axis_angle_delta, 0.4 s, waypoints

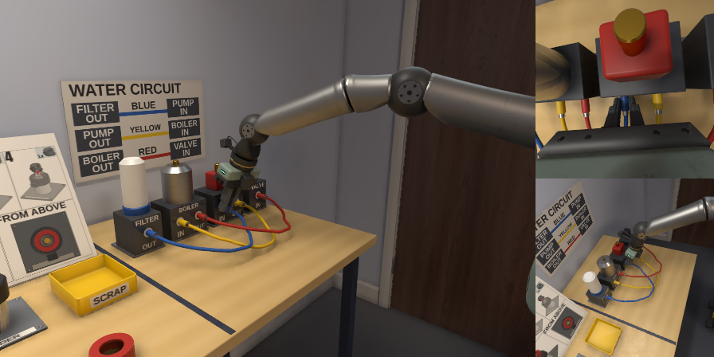R 801 248 58, 35 14 -93, -1 -99 -16, 14. Camera 105 876 386, 64 -73 -26, -75 -66 0

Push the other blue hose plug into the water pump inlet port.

position: 0.0 0.0 0.0; rotation: -0.01 0.83 0.56 0.1; gripper: 3.2
